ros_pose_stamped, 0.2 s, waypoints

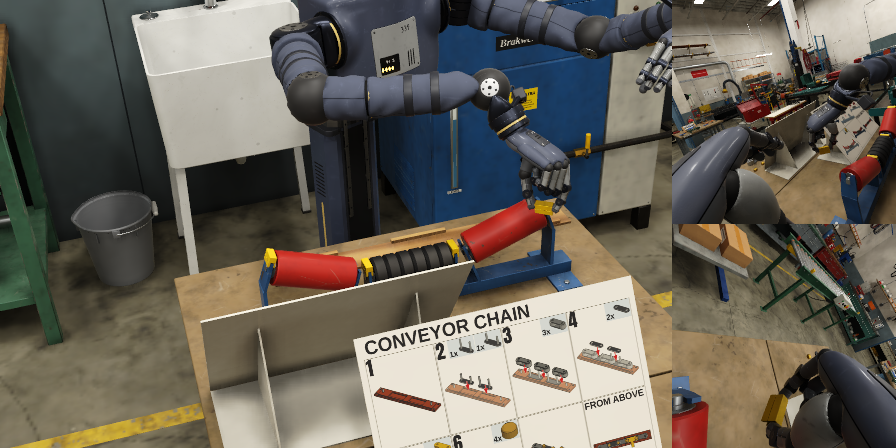R 695 -138 216, 16 -18 -97, 91 41 7, 15, tips 14 26 124, 15 67 125, 6 45 63, -10 43 56, -22 42 51. L 655 161 336, -9 -62 -78, -50 71 -50, 96, tips 15 12 123, 21 -106 124, 4 -106 125, -13 -107 122, -28 -104 102. Camera 1650 -1204 1079, -71 47 -53, 58 81 -7
right_pose: {position: {x: 0.6952, y: -0.1377, z: 0.2158}, orientation: {x: 0.540, y: 0.833, z: -0.033, w: 0.118}}
right_gripper: {position: 0.0151}
right_thumb: {thumb_x: 0.0141, thumb_y: 0.0259, thumb_z: 0.1239}
right_index: {index_x: 0.0150, index_y: 0.0674, index_z: 0.1252}
right_middle: {middle_x: 0.0063, middle_y: 0.0447, middle_z: 0.0626}
right_ring: {ring_x: -0.0104, ring_y: 0.0429, ring_z: 0.0562}
right_little: {little_x: -0.0218, little_y: 0.0417, little_z: 0.0513}
left_pose: {position: {x: 0.6553, y: 0.1610, z: 0.3358}, orientation: {x: 0.230, y: -0.915, z: 0.306, w: 0.128}}
left_gripper: {position: 0.0960}
left_thumb: {thumb_x: 0.0150, thumb_y: 0.0120, thumb_z: 0.1231}
left_index: {index_x: 0.0211, index_y: -0.1057, index_z: 0.1242}
left_middle: {middle_x: 0.0040, middle_y: -0.1062, middle_z: 0.1253}
left_ring: {ring_x: -0.0125, ring_y: -0.1069, ring_z: 0.1215}
left_little: {little_x: -0.0281, little_y: -0.1044, little_z: 0.1022}

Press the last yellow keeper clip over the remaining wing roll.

right_pose: {position: {x: 0.6873, y: -0.1295, z: 0.2225}, orientation: {x: 0.590, y: 0.800, z: -0.035, w: 0.103}}
right_gripper: {position: 0.0000}
right_thumb: {thumb_x: 0.0160, thumb_y: 0.0421, thumb_z: 0.1194}
right_index: {index_x: 0.0173, index_y: 0.0517, index_z: 0.1206}
right_middle: {middle_x: 0.0063, middle_y: 0.0447, middle_z: 0.0625}
right_ring: {ring_x: -0.0107, ring_y: 0.0433, ring_z: 0.0561}
right_little: {little_x: -0.0214, little_y: 0.0417, little_z: 0.0513}
left_pose: {position: {x: 0.6553, y: 0.1608, z: 0.3359}, orientation: {x: 0.230, y: -0.915, z: 0.306, w: 0.127}}
